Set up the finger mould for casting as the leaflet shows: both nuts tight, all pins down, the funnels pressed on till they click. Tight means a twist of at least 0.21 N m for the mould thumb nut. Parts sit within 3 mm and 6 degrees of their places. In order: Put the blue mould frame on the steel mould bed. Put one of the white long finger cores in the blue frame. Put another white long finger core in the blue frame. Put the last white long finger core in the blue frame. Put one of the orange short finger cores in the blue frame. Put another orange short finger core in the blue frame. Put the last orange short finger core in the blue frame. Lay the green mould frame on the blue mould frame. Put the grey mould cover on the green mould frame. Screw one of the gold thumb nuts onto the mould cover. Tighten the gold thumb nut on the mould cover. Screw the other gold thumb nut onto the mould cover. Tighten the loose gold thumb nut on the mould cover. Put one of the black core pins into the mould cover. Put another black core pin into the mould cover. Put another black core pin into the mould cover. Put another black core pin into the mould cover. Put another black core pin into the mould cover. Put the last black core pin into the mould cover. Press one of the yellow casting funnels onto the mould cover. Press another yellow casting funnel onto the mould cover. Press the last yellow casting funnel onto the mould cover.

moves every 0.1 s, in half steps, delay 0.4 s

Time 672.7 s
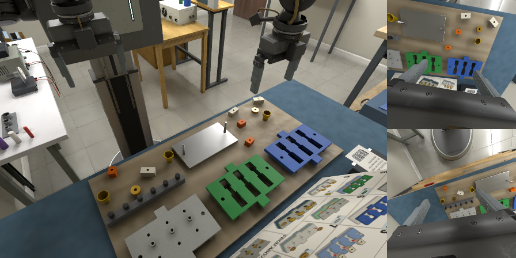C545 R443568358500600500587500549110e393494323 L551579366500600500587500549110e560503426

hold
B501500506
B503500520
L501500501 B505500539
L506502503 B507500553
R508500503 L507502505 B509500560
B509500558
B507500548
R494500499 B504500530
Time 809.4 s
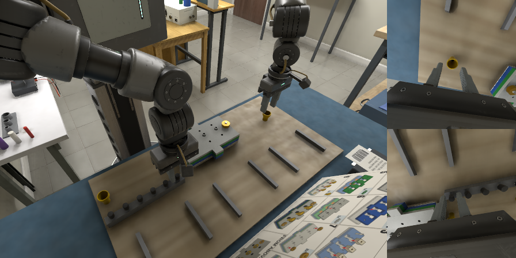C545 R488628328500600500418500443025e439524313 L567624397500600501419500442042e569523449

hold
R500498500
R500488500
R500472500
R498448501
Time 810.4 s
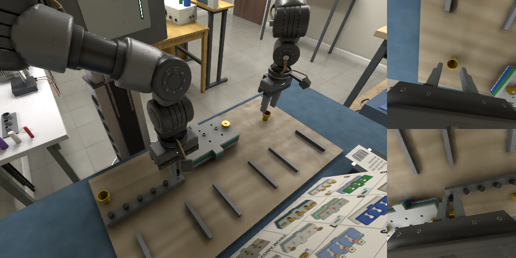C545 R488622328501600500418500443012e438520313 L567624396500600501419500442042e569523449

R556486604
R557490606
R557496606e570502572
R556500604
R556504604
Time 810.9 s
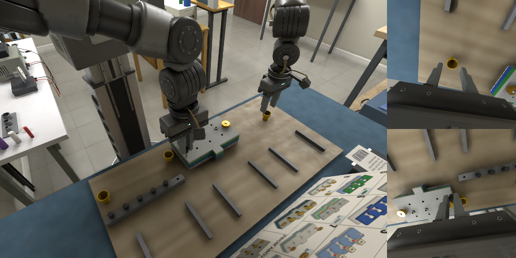C545 R496613342500600500418500443012e444513320 L567624396500600501419500442042e569523449

R553506599
R542510580
R531512558
R517514532
R507514512
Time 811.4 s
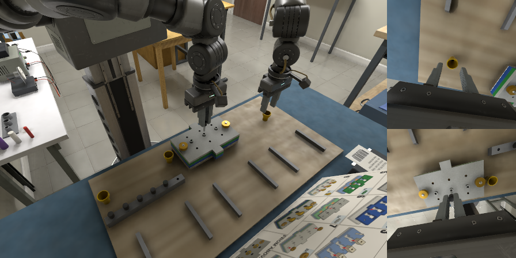C545 R509612367500600500418500443012e460514337 L567624397500600501419500442042e569523449

R501512502
hold
R500502500
hold
hold
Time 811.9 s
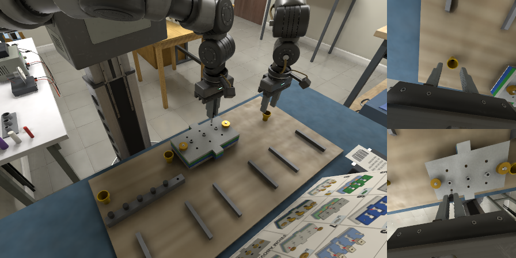C545 R515615377500600500418500443012e468518348 L567624397500600501419500442042e569523449

R499500498
R499504498
R499506498
R500508500
R500508500
R500508500
R500508500
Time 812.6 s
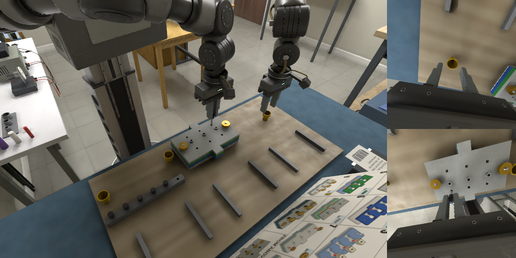C545 R515616377500600500418500443012e468519348 L567624397500600501419500442042e569523449

R500510500
R500512500
R500514500
R498512501
R498512501
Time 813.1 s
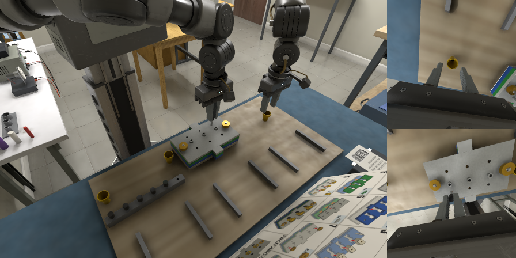C545 R515618377500600500418500443012e468521348 L567624397500600501419500442042e569523449

R498512501
R500514500
R500512500
R500512500
R500510500
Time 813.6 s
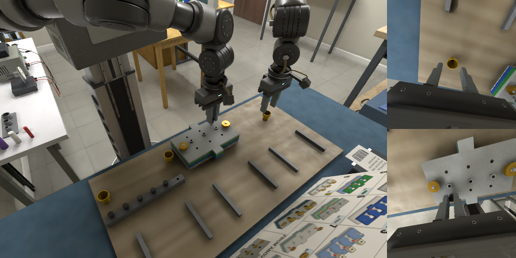C545 R515621377500600500418500443012e469523348 L567624397500600501419500442042e569523449

hold
R500502500
hold
hold
R500502500500500500514
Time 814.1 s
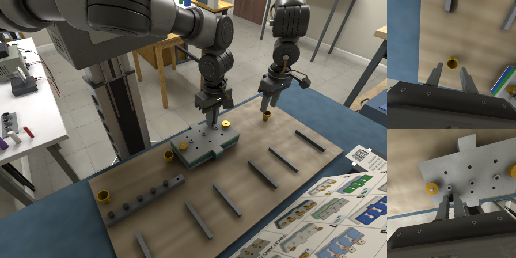C545 R515624377500600500418500443012e469525348 L567624397500600501419500442042e569523449

R500502500500500500510
hold
hold
R500494500
R498482501
R493472492
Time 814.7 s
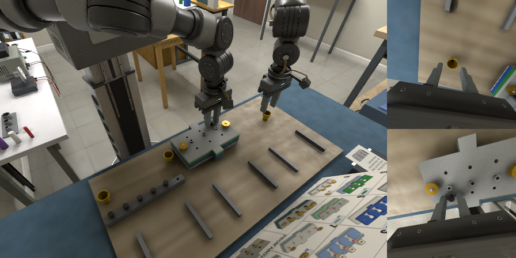C545 R515624377500600500418500443026e469525348 L567624397500600501419500442042e569523449

R483470475
R467474450501500502503e469468456
R452480421
R439486404
R435492397
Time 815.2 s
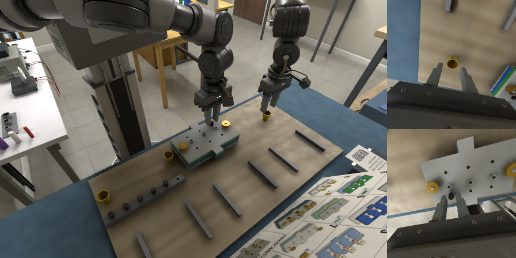C545 R514621377501600500418500443022e469523348 L567624397500600501419500442042e569523449

R432496396500500500500
R435500397
R435502397e426488432
R435504397
R437508400
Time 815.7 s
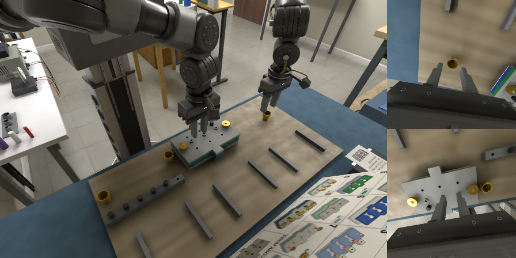C545 R502617357500600500418500443025e457517332 L567624397500600501419500442042e569523449

R438512406
R448516422
R465518446
R483516473
R494512490
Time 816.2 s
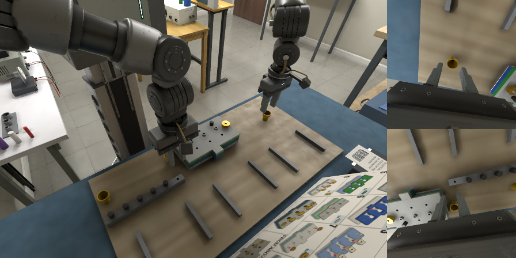C545 R487618332500600500418500443025e439516315 L567624397500600501419500442042e569523449

R499508498
hold
hold
hold
R500514500
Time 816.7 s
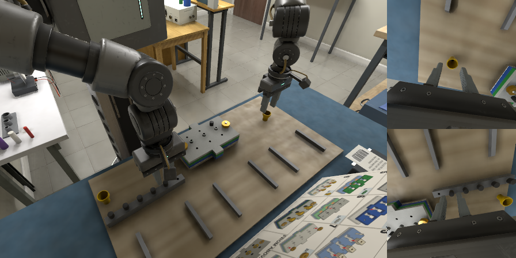C545 R480622322500600500418500443025e431518309 L567624397500600501419500442042e569523449

R500526500
R500530500
R500522500
R500514500
R498508501
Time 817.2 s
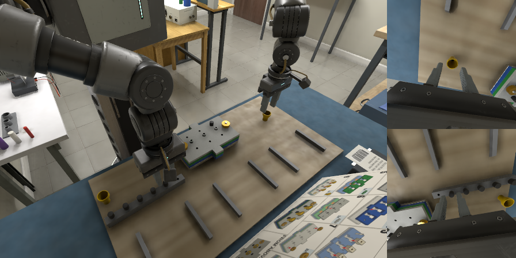C545 R480624322500600500418500443025e431519309 L567624397500600501419500442042e569523449

hold
hold
R500500500
R500500500500500500475
hold
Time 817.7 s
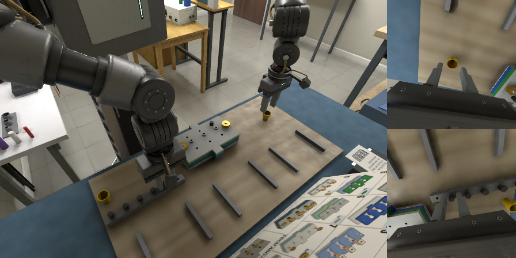C545 R480628322500600500418500443025e432523309 L567624397500600501419500442042e569523449

hold
hold
hold
hold
R500496500e501492502
R500488500e499482503
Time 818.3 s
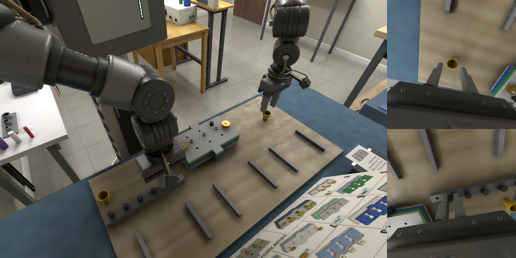C545 R480628322500600500418500443012e432523309 L567624397500600501419500442042e569523449

R500474500
R501462502
R509452511
R526450527
R549456550
R570464570
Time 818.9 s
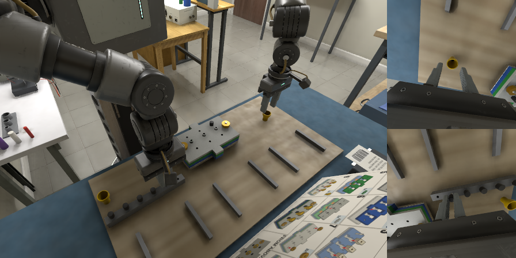C545 R480625322500600500418500443012e432520309 L567624397500600501419500442042e569523449

R583474583
R586480588
R587486590e581496575
R587490590
R587494590
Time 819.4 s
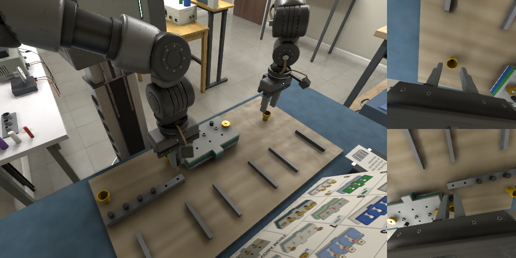C545 R490615333500600500418500443012e438514315 L567624397500600501419500442042e569523449

R587500590
R577506580
R563510565
R542512542
R520514521
